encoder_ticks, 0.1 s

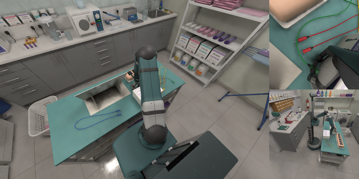R joints 24 49 99 40 60, 494 -152 29, -18 65 -74, 0 -75 -66, 0, tips 18 35 106, 19 56 107, 7 45 62. Torso joints 668. Base. Head -31 53. Camera 4 135 812, 52 -31 -80, -51 -86 0
2319,2611,3177,2505,2726,0,18,35,106,19,56,107,7,45,62,668,0,0,2048,1698,2651

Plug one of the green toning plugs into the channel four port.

2324,2613,3166,2526,2716,0,18,46,100,21,47,102,7,45,62,668,0,0,2048,1698,2652
